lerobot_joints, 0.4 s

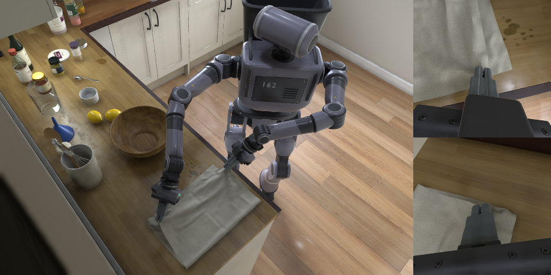R joints 96 38 -114 47 -98 39 36, 719 -452 73, 67 -20 -71, -28 -96 1, 2. L joints 96 -9 -102 71 -90 43 -162, 469 -205 71, 24 -57 -79, -91 -42 2, 2. Torso joints 387. Camera 1218 -273 1193, -62 -2 -78, -7 100 2
{"right_j1.pos": 95.8, "right_j2.pos": 38.1, "right_j3.pos": -114.5, "right_j4.pos": 46.8, "right_j5.pos": -97.5, "right_j6.pos": 38.5, "right_j7.pos": 36.3, "right_grip.pos": 2, "left_j1.pos": 95.7, "left_j2.pos": -8.7, "left_j3.pos": -101.9, "left_j4.pos": 70.6, "left_j5.pos": -90.3, "left_j6.pos": 42.8, "left_j7.pos": -162.1, "left_grip.pos": 2, "t1.pos": 387.1}

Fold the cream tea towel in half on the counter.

{"right_j1.pos": 94.4, "right_j2.pos": 39.3, "right_j3.pos": -117.9, "right_j4.pos": 46.0, "right_j5.pos": -98.2, "right_j6.pos": 34.3, "right_j7.pos": 41.5, "right_grip.pos": 4, "left_j1.pos": 91.4, "left_j2.pos": -11.6, "left_j3.pos": -103.7, "left_j4.pos": 70.6, "left_j5.pos": -96.5, "left_j6.pos": 33.9, "left_j7.pos": -160.8, "left_grip.pos": 0, "t1.pos": 387.5}
